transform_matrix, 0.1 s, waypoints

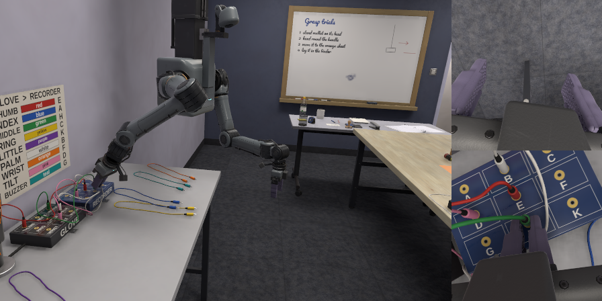R -109 -551 874, -57 -3 -82, -4 100 0, 10. L 489 48 746, 0 0 -100, 0 -100 0, 94. Base. Camera 880 -1548 1436, -38 88 -29, 91 41 5
right matrix: -0.820 -0.043 -0.571 -0.109 -0.033 0.999 -0.028 -0.551 0.571 -0.004 -0.821 0.874; gripper: 0.010
left matrix: 1.000 0.000 0.000 0.489 0.000 -1.000 0.000 0.048 0.000 0.000 -1.000 0.746; gripper: 0.094
base: 0.000 0.000 0.000

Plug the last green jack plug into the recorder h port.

right matrix: -0.821 -0.042 -0.570 -0.108 -0.034 0.999 -0.025 -0.550 0.571 -0.001 -0.821 0.867; gripper: 0.000
left matrix: 1.000 0.000 0.000 0.489 0.000 -1.000 0.000 0.049 0.000 0.000 -1.000 0.746
